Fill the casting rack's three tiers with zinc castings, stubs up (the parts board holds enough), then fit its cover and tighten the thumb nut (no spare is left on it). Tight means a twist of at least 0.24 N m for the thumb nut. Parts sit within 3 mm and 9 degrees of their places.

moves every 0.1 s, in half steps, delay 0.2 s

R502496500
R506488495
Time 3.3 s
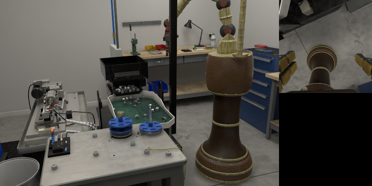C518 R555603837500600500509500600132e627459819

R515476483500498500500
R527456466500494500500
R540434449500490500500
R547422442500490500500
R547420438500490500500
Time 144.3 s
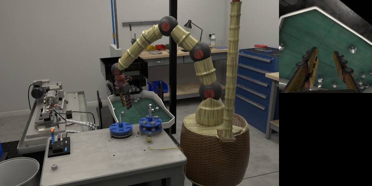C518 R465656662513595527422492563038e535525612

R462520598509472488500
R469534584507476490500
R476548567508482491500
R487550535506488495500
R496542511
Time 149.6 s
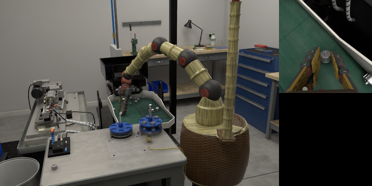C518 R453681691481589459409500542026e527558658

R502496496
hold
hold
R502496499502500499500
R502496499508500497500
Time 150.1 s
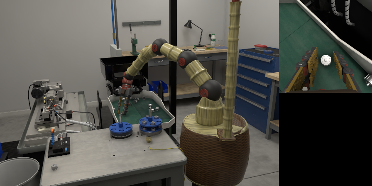C518 R454681691479587455409500542038e527560660

R503496498514500495500
R503498498523500490500
R503498498529500485500
R502498499531500484500
R502498499532500486500
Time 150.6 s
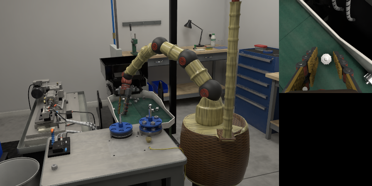C518 R454681691483591463409500542038e526556656

R502498499533500484500
R503498498532500486500
R502498499526500488500
R502498499518500491500
R502498499511500494500
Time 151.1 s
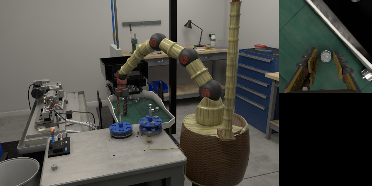C518 R454682691496600491409500542038e523550645

hold
hold
hold
hold
hold
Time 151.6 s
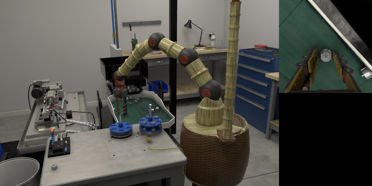C518 R454682692500600500409500542038e522549642

R500494497
hold
hold
R503496498
hold
R502496499500500500462
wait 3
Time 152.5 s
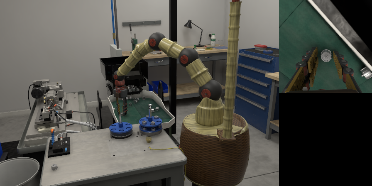C518 R454682691500600500409500542038e522549642

hold
hold
hold
hold
hold
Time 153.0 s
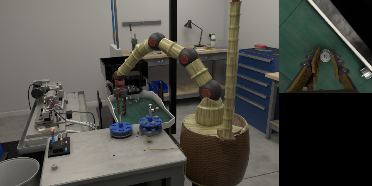C518 R454682692500600500409500542026e522549642

hold
R503480498
R504458495
R509430488
R516414475500502500500
R529416452500504500500
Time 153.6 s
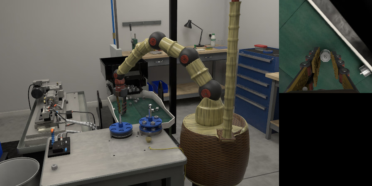C518 R454678691500600500409500542026e523547641

R542432433500506500500
R549448419499508498500
R552454417499508498500
R554460416499508498500
R554458416499508498500
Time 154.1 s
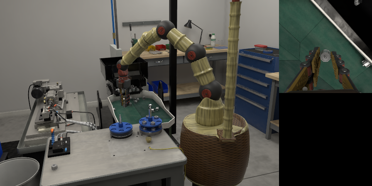C518 R462659678499600501411499546026e535530629

R552458414496508498500
R552460414496508498500
R552460414499508498500
R552460414499508498500
R552458414499508498500
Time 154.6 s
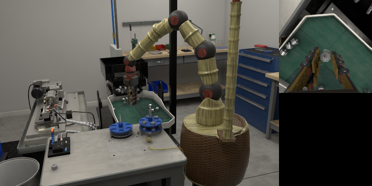C518 R477649655499600500415499553026e551517613

R554458416499508498500
R552458417497508500500
R552460417496508498500
R552460417498508497500
R552460417499508498500
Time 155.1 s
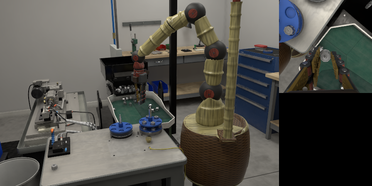C518 R491638632499600501419498559026e571509599

R554460416497508500500
R554462416497508500500
R553468418498508497500
R550478421498508497500
R545502427496508498500
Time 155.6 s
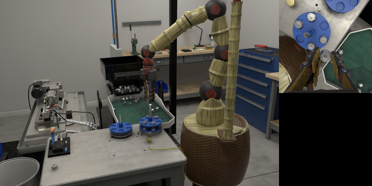C518 R505628609499600501424498565026e594506590

R539524439497506500500
R526548462
R512564483
R504570495
R503568500
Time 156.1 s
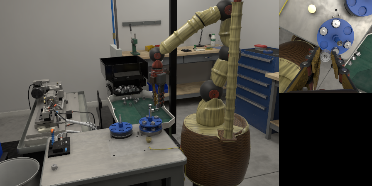C518 R516632592499600501428499569026e605507591

R504556502
R504540502
R504520502
hold
hold
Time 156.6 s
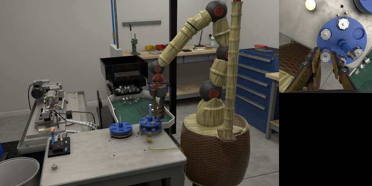C518 R516649591500600500428500570026e593508591

hold
hold
hold
R501498504
hold
R501498504
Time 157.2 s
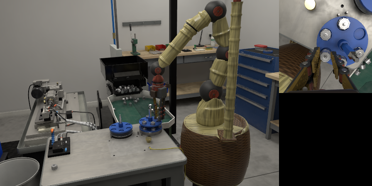C518 R517650591500600500428499569026e592508591

hold
hold
R504506502
R504514502
R501518502
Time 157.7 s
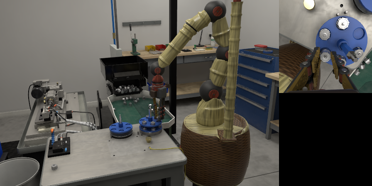C518 R516650591500600500428499569026e592508591

R501514502
R502508503
R502500503498502501510
R504500502500502500509
hold
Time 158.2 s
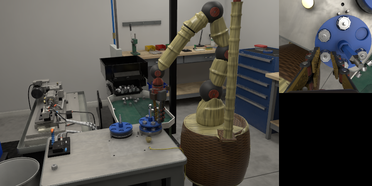C518 R516654591499600500428499570026e589509591

hold
hold
hold
hold
hold
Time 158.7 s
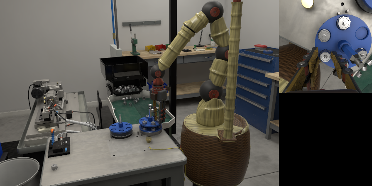C518 R516654591499600501429499570035e589509591

R502482503
R502464509
R500456536500502497500
R498462567502504493500
R495482592504504492500
R491504603507506492503
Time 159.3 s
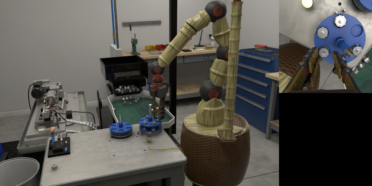C518 R516648595500600501429500570035e593508591

R493514606508506491500
R495516608508506491500
R495516608508506491500
R495516608508506491500
R495514608510506493500
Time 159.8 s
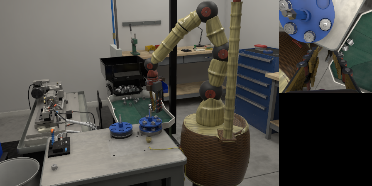C518 R514649621508600504433503574036e581508594

R493516606510504493500
R495516605510504493500
R495516605510506493500
R493516606510506493500
R493516606510504493500
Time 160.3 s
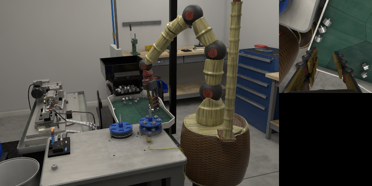C518 R512653650516598508437504578038e565513606

R495516605510504493500
R495516605510506493500
R495516605510506493500
R492516605510504493500
R492516605510504493500
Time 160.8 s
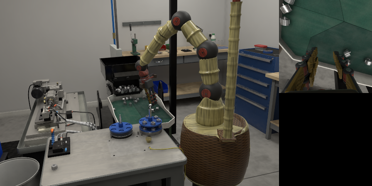C518 R509658679524596513442504581038e553520622

R492514605510506493500
R494514603511506491500
R493516602512504493500
R493520599511504494500
R496526589508504494500
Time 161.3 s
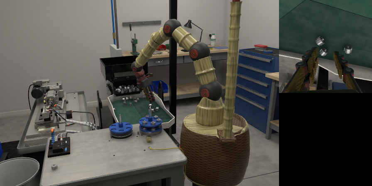C518 R507663708532593517446503584038e543532639

R498532557
R498532524504500499500
R500518503
hold
hold
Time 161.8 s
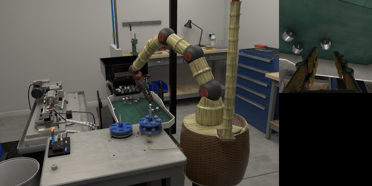C518 R505671727537591520449502586038e537544651

hold
hold
hold
hold
R502494496
hold
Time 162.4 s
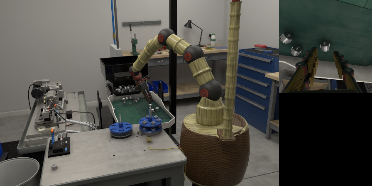C518 R505672727536591521449500586038e536544651

hold
hold
R503504498500496500500
R503512498501492502500
R502526496501490502500
R500536497500492500500
